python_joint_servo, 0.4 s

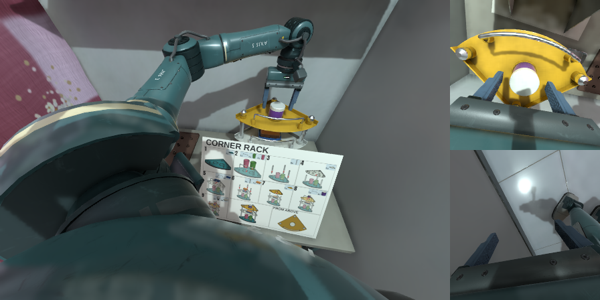R joints -12 24 -45 28 -120 7 -42, 32 -377 443, 1 -3 -100, -53 85 -3, 110. L joints 100 50 -91 76 -85 98 70, 536 336 1107, 0 -1 -100, -68 73 -1, 82. Torso joints 460. Base. Head 52 46. Camera 79 63 1389, 43 55 -72, 78 -62 0
right.servo_j([-0.212, 0.413, -0.778, 0.492, -2.102, 0.121, -0.740])
right.gripper.move(0.110)
left.servo_j([1.749, 0.871, -1.593, 1.335, -1.481, 1.703, 1.215])
left.gripper.move(0.082)
torso.move(0.460)
base.move(0.000, 0.000, 0.000)
head.move(0.901, 0.801)

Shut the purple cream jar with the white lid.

left.servo_j([1.710, 0.872, -1.601, 1.346, -1.496, 1.659, 1.222])
